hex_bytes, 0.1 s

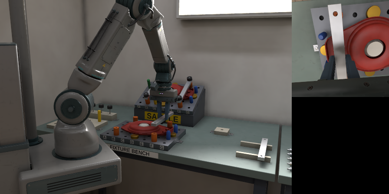R 74 352 1201, 0 100 0, -90 0 43, 22. Base. Camera 455, 0 22 98, 100 0 0

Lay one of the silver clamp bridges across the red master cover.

8017FF85C800800800FFF800800800
